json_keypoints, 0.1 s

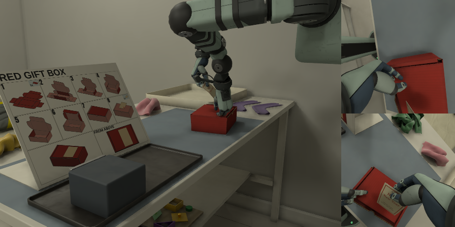R 516 -18 944, -65 1 -76, 75 20 -63, 0, tips 13 35 104, 20 46 105, 5 44 105, -8 35 51. L 425 30 859, 61 -51 -61, 62 -17 76, 2, tips 12 -29 104, 13 -49 105, 5 -37 63, -8 -34 56. Base. Camera -219 1002 1123, 66 -72 -23, -74 -67 1
{"right": {"points": [594.1, -20.1, 1035.5, 508.6, -20.4, 950.6, 523.6, -16.5, 937.9], "thumb": [13.5, 34.5, 103.6], "index": [19.9, 46.2, 105.3], "middle": [4.8, 44.2, 104.8], "ring": [-8.4, 35.0, 50.6]}, "left": {"points": [352.5, 91.2, 932.3, 432.1, 27.9, 867.7, 418.5, 31.5, 851.0], "thumb": [12.3, -28.6, 104.1], "index": [13.2, -49.3, 105.5], "middle": [5.0, -36.8, 62.6], "ring": [-8.1, -34.1, 55.7]}, "base": [0.0, 0.0, 0.000]}

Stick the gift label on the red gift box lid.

{"right": {"points": [599.8, -28.2, 1025.6, 506.5, -22.7, 949.8, 520.2, -18.5, 935.8], "thumb": [13.4, 36.7, 102.8], "index": [18.9, 44.2, 104.3], "middle": [4.7, 42.8, 103.7], "ring": [-8.4, 35.0, 50.3]}, "left": {"points": [351.8, 91.8, 925.9, 435.2, 27.6, 865.5, 412.7, 33.8, 838.4], "thumb": [12.5, -28.6, 104.0], "index": [9.7, -77.2, 106.3], "middle": [4.9, -36.7, 62.6], "ring": [-8.1, -34.1, 55.8]}}
